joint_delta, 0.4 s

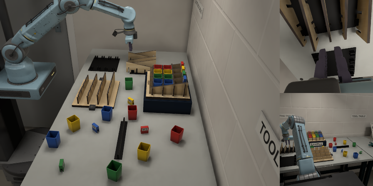R joints -6 46 19 70 -38 73 6, 674 170 118, 8 0 -100, 1 -100 0, 15. Torso joints 488. Base. Camera 777 -1248 731, -2 83 -55, 100 4 2

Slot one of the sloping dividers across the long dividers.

R452608476310472593458500
